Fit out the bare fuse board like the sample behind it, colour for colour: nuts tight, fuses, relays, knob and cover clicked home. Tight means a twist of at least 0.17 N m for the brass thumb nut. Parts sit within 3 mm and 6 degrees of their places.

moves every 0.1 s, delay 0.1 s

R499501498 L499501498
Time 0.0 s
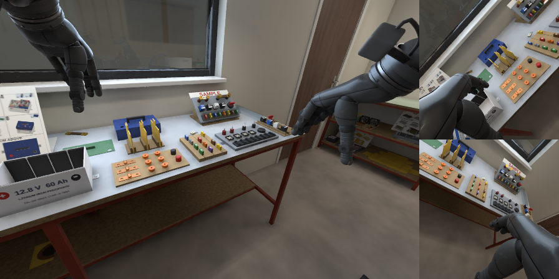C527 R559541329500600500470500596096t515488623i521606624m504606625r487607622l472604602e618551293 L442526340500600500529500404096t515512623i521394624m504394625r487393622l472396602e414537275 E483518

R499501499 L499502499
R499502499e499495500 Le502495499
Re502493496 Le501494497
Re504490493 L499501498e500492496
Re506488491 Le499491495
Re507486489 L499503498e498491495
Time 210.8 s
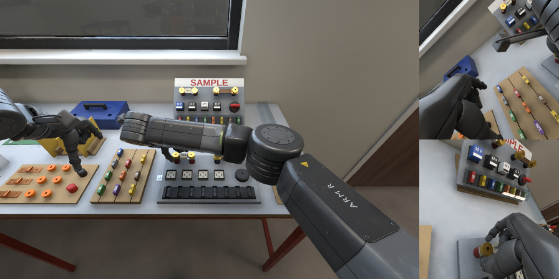C543 R473617355500600501558499582021t512522624i516572626m507543568r490541560l478541553e534566310 L420590334500600500499500400072t515513623i515394624m506457574r490460566l479461560e368557252 E500540

Rt502501500i499499500m500501504r500500502
R501498498r500500502l501499504
R502491498r500500502
R502481499m499500501r500500502e500487501 Lt500497501
R511472498500498500500r500500502l500500501e512477505 L501501505t500488502i500506502
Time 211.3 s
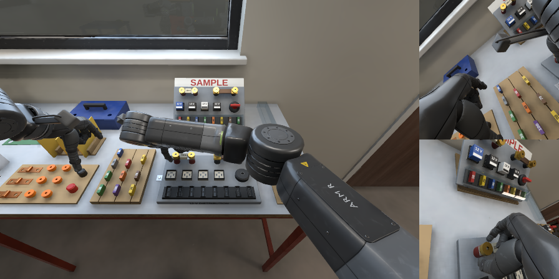C543 R473615354500600501558499582020t515523624i515571626m507544573r490541564l479539559e535565310 L420590334500600500499500400072t515513623i515394624m506457574r490460566l479461560e368557252 E500540

R525468496500496500500e529469509 L501505515t500483502i500511502
R543472493500494500500r500500502e550474511 L501510529t500486501i500512501
R553481491500492500500e560481509 L501514541t500490500i500511500
R558488490499491500500e566479504 L500518548t500490499i500510499
R558491490499491500500e564481499 L499522549t500488500i500511500
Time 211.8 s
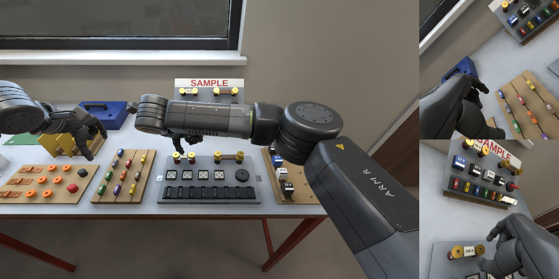C543 R489604352500600502550498586020t515523624i515571626m506544574r490541566l478539559e557553314 L420594347500600500499500400046t515494625i515410626m506457574r490460566l479461560e371559263 E500540

R556490488499491500500 L498523541t500488500i500512500
R555491486499491499500 L499523529t500490500i500512500
R556490485499491500500 L500524515t500501500i500502500
R559490486499491500500e563494479 L500525505t500495499i500506499m500500498r500500499l500499499
R561491487500491500500 L500525500t500498500i500504500m500499500r499500500l501500500
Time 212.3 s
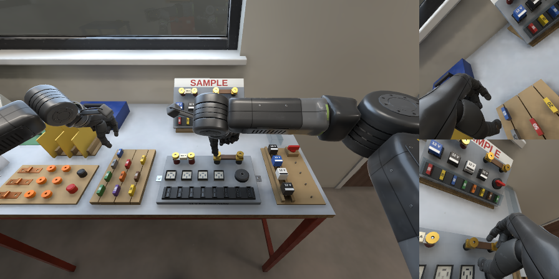C543 R515600346499600501537499593020t515523624i515571626m506544574r490541566l478539559e588549308 L419606362500600500499500400027t515482625i515424625m506457574r490460566l479461560e375563271 E500540

R561492487500491499500 L501523499m500500501r499500500
R559493487499492500500 L501518499t500497500i500503500m500500501r500499500
R556493489499492500500 L501513499t501491498i501509498m500500498r501499498l500500498
R557492489499491500500 L500507499t500498500i500503500m500500499r501500500l500500499
R558492488500491499500 Lt499502500i499498500m500500501l500500501
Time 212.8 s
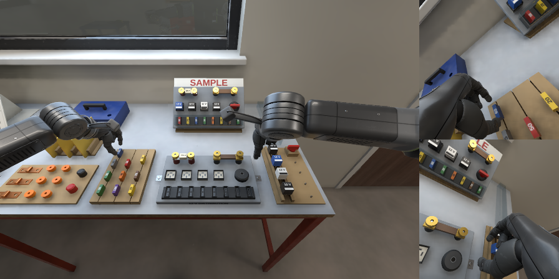C543 R543596341499600501523499597020t515523624i515571626m506544574r490541566l478539559e616550290 L418616362500600500499500400014t516474623i516433624m506456573r490459565l479461559e375566271 E500540

R559492487500491500500 Lt499505501i499495501l500500501
R558492488500491500500 Lm500500501
R557492488499491500500
R556490488500491500500
R549490489500492500500
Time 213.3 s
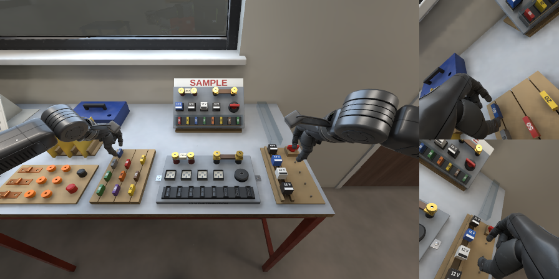C543 R570592335500600500508500600020t515523624i515571626m506544574r490541566l478539559e634553262 L418616362500600500499500400020t515478624i515429625m506457575r491460566l479461560e375566271 E500540

R539492492500494500500
R524495495
R512498498
hold
hold
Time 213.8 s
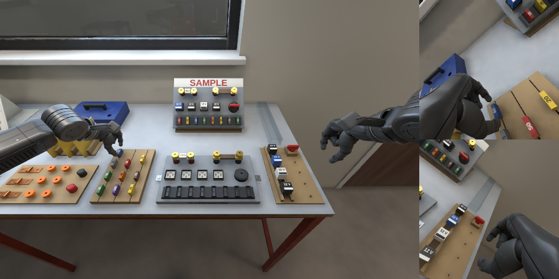C543 R584590333499600500501500600020t515523624i515571626m506544574r490541566l478539559e638554251 L418616362500600501499501400020t515478624i515429625m506457575r491460566l479461560e375566271 E500540

hold
hold
hold
R499499499 L499499500
R498499500
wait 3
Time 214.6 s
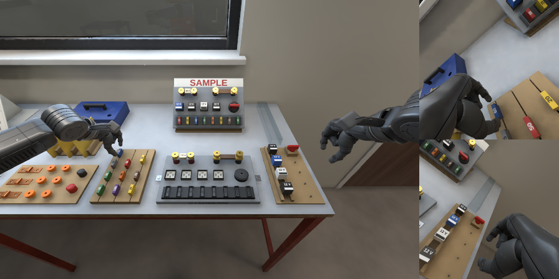C543 R584590333500600500501500600020t515523624i515571626m506544574r490541566l478539559e638554251 L418616362500600500499500400020t515478624i515429625m506457575r491460566l479461560e375566271 E500540

L499504499
L499508499
L499511499500501500500
L500508499
L500505499
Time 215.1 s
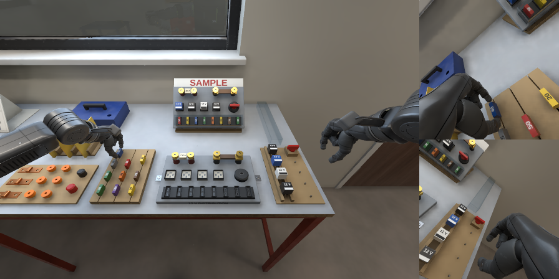C543 R584590333500600500501500600020t515523624i515571626m506544574r490541566l478539559e638554251 L418620362500600500498500400020t515478624i515429625m506457575r491460566l479461560e375567271 E500540

L500501499
hold
Lt500496500i500502500
Lt500494500i500508500
L500498500i500505500
Lt500495500i500505500
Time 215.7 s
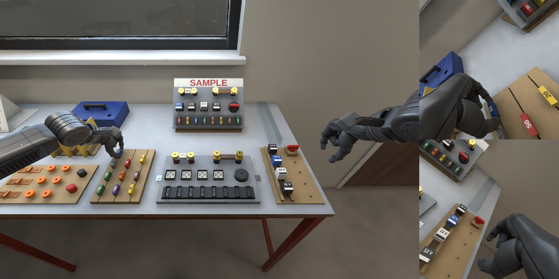C543 R584590333500600500501500600020t515523624i515571626m506544574r490541566l478539559e638554251 L418620362500600500498500400015t515474625i515433626m506457574r491460566l479461560e375567271 E500540

Lt501495499i501504499
L500499500t501488497i502512497m500500497r499500498l500499498
Lt502481494i503519494r500500497l501500497
Lt502481494i503520494m500500497l501500497
Lt502480494i503521493m500500497r500500497l501499497
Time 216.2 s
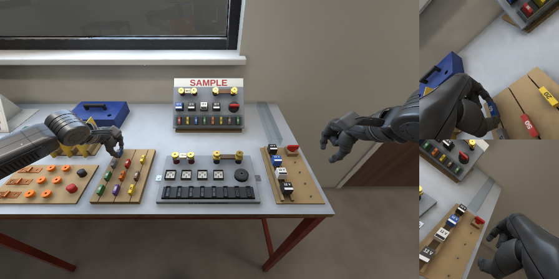C543 R584590333500600500501500600020t515523624i515571626m506544574r490541566l478539559e638554251 L418620362500600501498500400012t515472624i516433626m506457572r490460563l479461557e375567271 E500540

Li502521493m500500497r500500497l501500498
L500498500m500500497l500500498
L500491499m500500497r500500497l500500498
L501482499
L508472495m500500497r500499497l500499498
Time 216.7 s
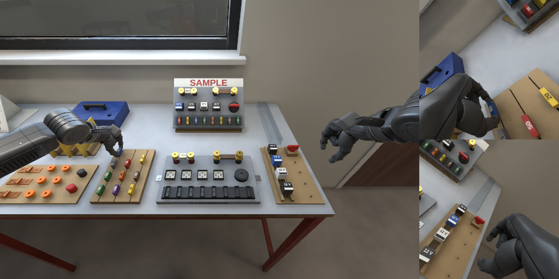C543 R584590333500600500501500600020t515523624i515571626m506544574r490541566l478539559e638554251 L418617362500600501498501400012t515472624i515434625m507456567r491460559l479460554e375567271 E500540

L517468491
L533477482m500500497l500499498e501492504
L546490474m500499498r499499499e504497508
L555499469e508500514
L558499468500499500500
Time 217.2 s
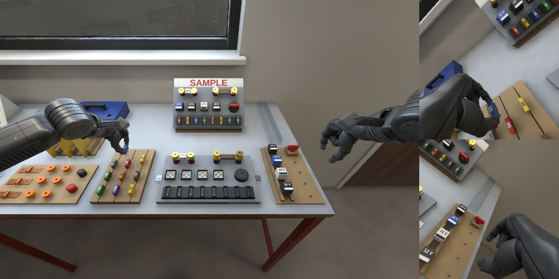C543 R584590333500600500501500600020t515523624i515571626m506544574r490541566l478539559e638554251 L434609353500600501498501400012t515472624i515434625m507456563r490459557l478459551e376564274 E500540

R500499499 L557499469m500499499r500499499l500499499
L555499470
L555501469
L557502468499500500500e530506534
L556501467e535504536
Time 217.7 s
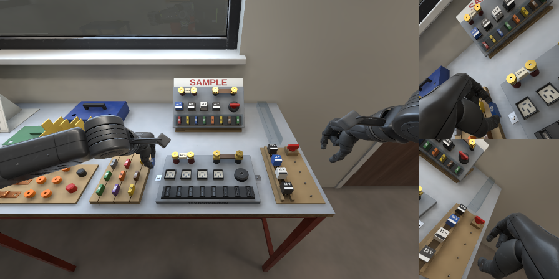C543 R584590333500600500501500600020t515523624i515571626m506544574r490541566l478539559e637554251 L461609338500600501499501400013t515472624i515434625m507455562r490458556l478458551e386567287 E500540

L554498467
L553498467
L550499469
L538505476
L522511485
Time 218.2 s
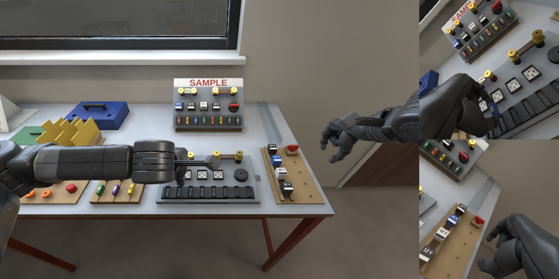C543 R584590333499600500501500600020t515523624i515571626m506544574r490541566l478539559e637554251 L485609324499600501499501400013t515472624i515434625m507455562r490458556l478458551e406570303 E500540

L509514493
L501512497t501480494r500499500
hold
L498502499
hold
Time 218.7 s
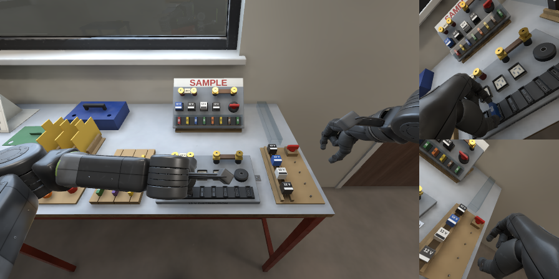C543 R584590333500600500501500600020t515523624i515571626m506544574r490541566l478539559e637554251 L488614322499600500499500400013t515472624i515434625m507455562r490457556l478458550e409574303 E500540

hold
L499499500
Le500496501
hold
hold
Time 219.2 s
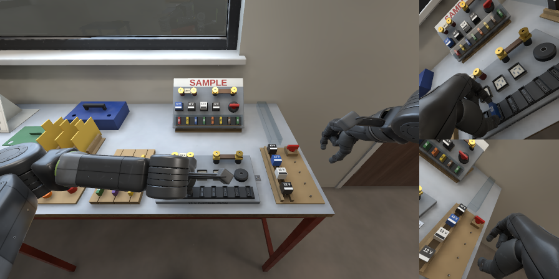C543 R584590333499600500501500600020t515523624i515571626m506544574r490541566l478539559e637554251 L488614322499600500499500400013t515472624i515434625m507455562r490457556l478458550e409573304 E500540

hold
L497500501500499498500
L495501503500498496500
L495502502
L496502501
L498502500
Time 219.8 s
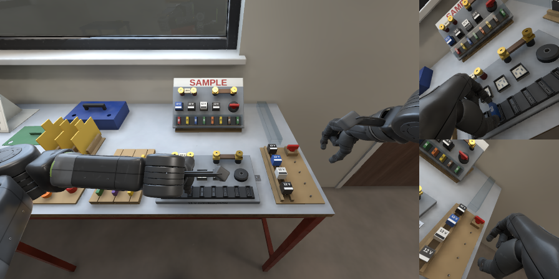C543 R584590333500600500501500600020t515523624i515571626m506544574r490541566l478539559e637554251 L487615323503600500501500400013t515472624i515434625m507455562r490457556l478458550e406574302 E500540

L499503500
L499503500
L498503500
L498504500
L499504500
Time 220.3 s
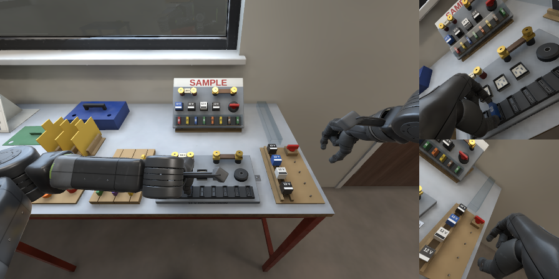C543 R584590333499600500501500600020t515523624i515571626m506544574r490541566l478539559e637554251 L487616323503600500501500400013t515472624i515434625m507455562r490457556l478458550e406574302 E500540

hold
L499502501
hold
hold
L499503500t502471489i505529488m500500501l500500501
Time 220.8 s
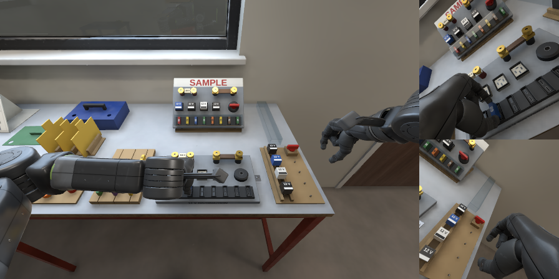C543 R584590333499600500501500600020t515523624i515571626m506544574r490541566l478539559e637554252 L487616323503600500501500400013t515472624i515434625m507455562r490457556l478458550e406575302 E500540

L499506500t503465485i506534484
L499508501
L499510501i503534484
L499511501t503465485m500500499
L498512501
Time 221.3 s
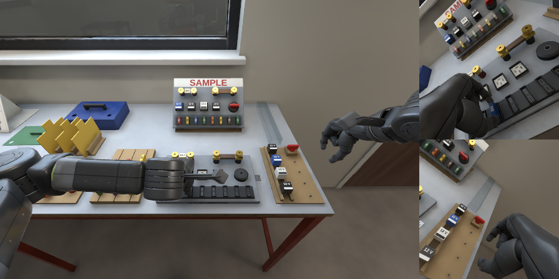C543 R584590333499600500501500600020t515523624i515571626m506544574r490541566l478539559e637554252 L487618324503600501501501400012t515472624i516435625m507455563r490457556l478458551e406576302 E500540

L498511502
L498513502
L498515502
L498516501
L498514501
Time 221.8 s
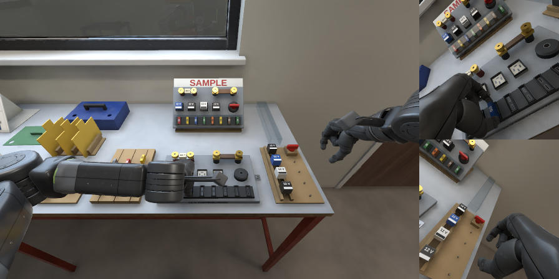C543 R584590333499600500501500600020t515523624i515571626m506544574r490541566l478539559e637554252 L487620324503600501501501400013t514474624i516436624m507455562r490457556l478458551e406577302 E500540

R499500502 L499500501499500500500
hold
L499501502
hold
hold
